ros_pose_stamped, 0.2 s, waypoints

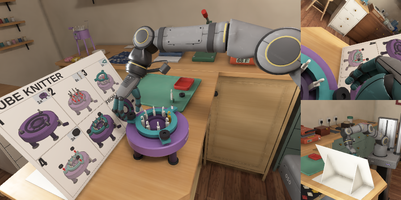R 616 -97 130, 0 0 -100, 61 79 0, 36, tips 13 15 105, 17 63 105, 4 63 105. Base. Camera 439 299 425, 23 -82 -52, -97 -20 -11
pose: {position: {x: 0.6155, y: -0.0974, z: 0.1299}, orientation: {x: 0.323, y: 0.946, z: -0.001, w: 0.001}}
gripper: {position: 0.0361}
thumb: {thumb_x: 0.0128, thumb_y: 0.0146, thumb_z: 0.1049}
index: {index_x: 0.0175, index_y: 0.0633, index_z: 0.1054}
middle: {middle_x: 0.0036, middle_y: 0.0632, middle_z: 0.1050}
base: {forward: 0.0000, left: 0.0000, turn_left: 0.000}

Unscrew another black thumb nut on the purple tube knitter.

pose: {position: {x: 0.6157, y: -0.0972, z: 0.1324}, orientation: {x: 0.511, y: 0.860, z: -0.001, w: 0.000}}
thumb: {thumb_x: 0.0126, thumb_y: 0.0147, thumb_z: 0.1050}
index: {index_x: 0.0174, index_y: 0.0636, index_z: 0.1054}
middle: {middle_x: 0.0037, middle_y: 0.0628, middle_z: 0.1050}
